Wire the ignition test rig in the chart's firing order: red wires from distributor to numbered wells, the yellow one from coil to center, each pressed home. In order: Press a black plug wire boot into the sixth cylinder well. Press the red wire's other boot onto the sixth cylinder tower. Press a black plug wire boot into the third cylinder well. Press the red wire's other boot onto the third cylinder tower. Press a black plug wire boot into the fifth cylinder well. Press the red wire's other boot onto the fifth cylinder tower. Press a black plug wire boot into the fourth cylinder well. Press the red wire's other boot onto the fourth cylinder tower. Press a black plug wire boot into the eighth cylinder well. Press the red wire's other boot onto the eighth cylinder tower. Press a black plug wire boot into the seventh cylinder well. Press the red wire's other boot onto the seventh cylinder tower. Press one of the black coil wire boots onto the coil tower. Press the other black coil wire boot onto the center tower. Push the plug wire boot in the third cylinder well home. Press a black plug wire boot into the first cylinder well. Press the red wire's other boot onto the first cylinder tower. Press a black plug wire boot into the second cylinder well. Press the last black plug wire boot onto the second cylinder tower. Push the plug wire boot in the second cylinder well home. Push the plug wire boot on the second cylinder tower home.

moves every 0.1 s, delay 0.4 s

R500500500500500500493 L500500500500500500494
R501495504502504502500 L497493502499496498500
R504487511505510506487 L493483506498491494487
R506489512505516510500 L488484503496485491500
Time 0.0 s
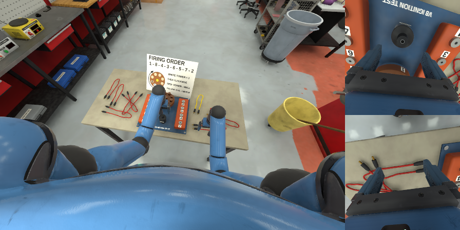C561 R557690326500600500400500509094e553657249 L479691361500600501401500512094e456650287 E506561

R507498507501521513481 L484493496495479488488
R508504502497523514500 L483499492494476486500
R508505499495523515494 L483500489493476486493
R507503499495524516500 L482499489493476486500
R507500501496524515494 L481497491494476486494
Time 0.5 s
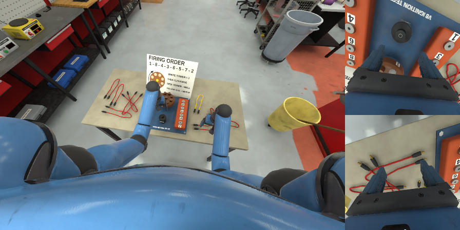C561 R559686329489599506404488527075e554657251 L475685362510599498401510494076e454649289 E506561

R509496502497524515500 L480494493494476487500
R511491503497524515493 L478492494494476487493
R512486504497523515500 L477489496494476487500
R513483504497523515494 L476488496493476487494
R515482502497524515500 L477487496493476486500
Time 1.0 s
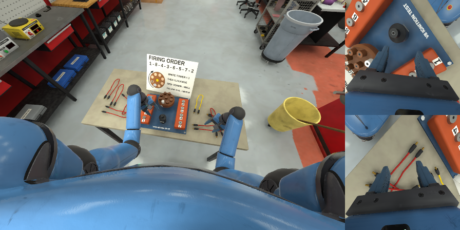C561 R564688330464593509433467567062e557656252 L465685357538592497420531448062e445652283 E506561

R516482501496523515493 L478486494493477486494
R516482499496522516500 L479485493493477486500
R518483498496522516494 L479485492493477486493
R518484497496523516500 L479485491493477486500
R518484497496523516494 L478485492493477486494
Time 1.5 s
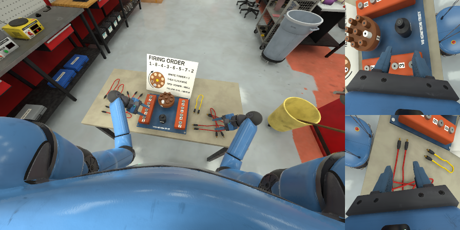C561 R572680331446580526482459589043e560656252 L452678354560580510463538415044e439653276 E506561

R518484497496523516500 L476487493493477486500
R518484497496523516493 L475488493493476486493
R519484496496523516500 L476488493493476486500
R521484496497523516500 L476486493494477486500
R521483496498521517500 L477484492495478485500
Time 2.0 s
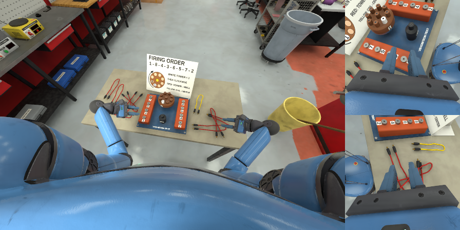C561 R582671329439564546534469589030e562656250 L440669350571564529513529405030e437655268 E506561

R520481495498519518500 L480483489495481485500
R514486496499513513500 L486486491497487489500
R506494498500505506500 L495494496499495495500
hold
hold
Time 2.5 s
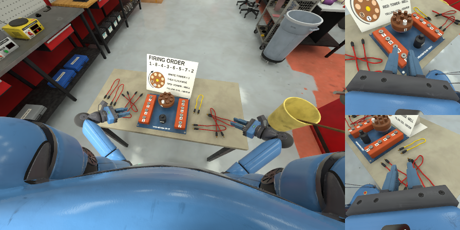C561 R592662327445549568574492567023e561657246 L427662346568549554558507419023e439657260 E506561

hold
L500500500500500500500
E498501
E489505
E478509
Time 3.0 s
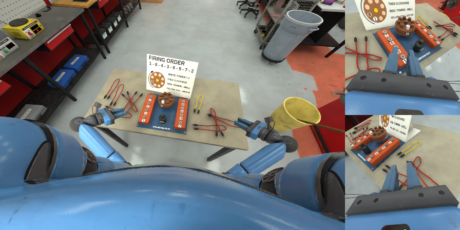C561 R595659326446544572580499560023e560657245 L424659344568546558565501424023e440657258 E506561

E475510
hold
hold
hold
hold
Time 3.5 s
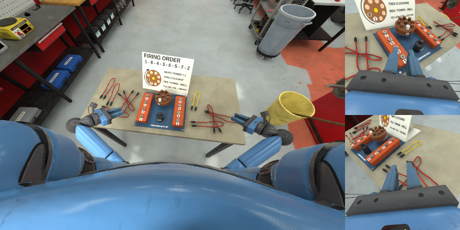C562 R590659331442544569576499565023e560656249 L418659341564546562569501427023e439656255 E503562

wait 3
B502502500
B507508498
B514517495
B522525493
L495503504 B528532492
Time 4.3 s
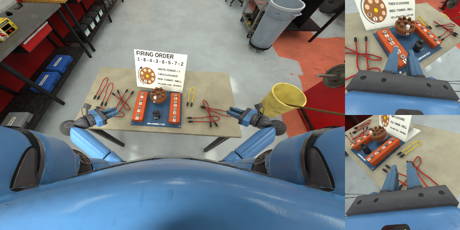C563 R585659335439544566573499568023e559656252 L414658337561546564572501431023e438656252 E500563

B533537491
B535540490
B535540490
B532537491
B529533491
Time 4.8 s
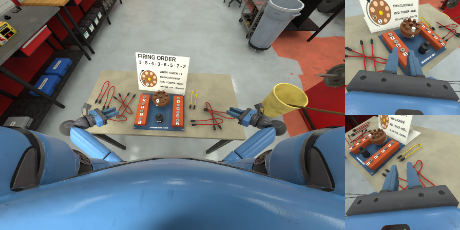C563 R585659336439544566573499568023e558656253 L413658338561546565572501431023e437656253 E500563

B524527493
B517519495
B509510497
hold
hold
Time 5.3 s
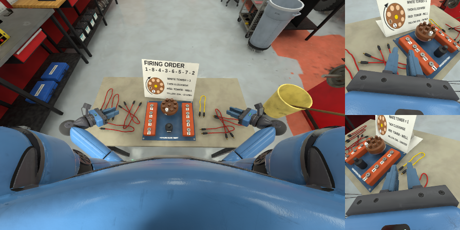C563 R586659335439544566573499568023e560656251 L414659337562546564572501431023e438656252 E500563

hold
hold
hold
hold
L492513506492498501500
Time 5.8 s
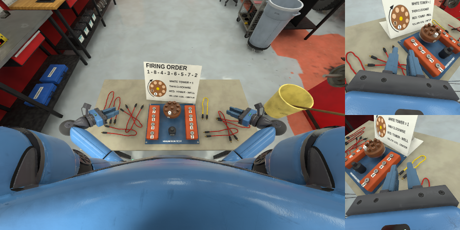C563 R585659335439544566573499568023e559656251 L414658337562546564572501431023e438656252 E500563

L487525509484495502500
L483527510480493504500
L480525510478492507500
L477523510478491509500
L476522511478491509500
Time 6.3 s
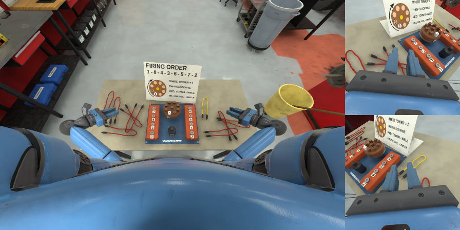C563 R585659335439544566573499568023e559656251 L413661338560549563573498432023e437656253 E500563

L475521511478491508500
L476520511478491508500
L478520509478491509500
L481521507478491509500
L482522504478491509500
